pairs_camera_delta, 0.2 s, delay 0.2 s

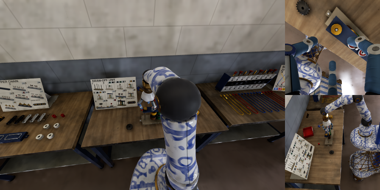R 35 82 690, 0 73 68, 96 -18 20, 70, tips 0 -43 147, 37 21 147, -37 21 147. Base. Camera 1621, 0 -73 -68

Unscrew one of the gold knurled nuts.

position x=+73 y=-17 z=+12 rotation rx=-0.2 ry=+28.9 rz=+26.7 grip=+1 thumb thumb_x=+0 thumb_y=-1 thumb_z=+0 index index_x=+0 index_y=+0 index_z=+0 middle middle_x=-1 middle_y=+0 middle_z=+0 | base forward=+0 left=+0 turn_left=+0.0
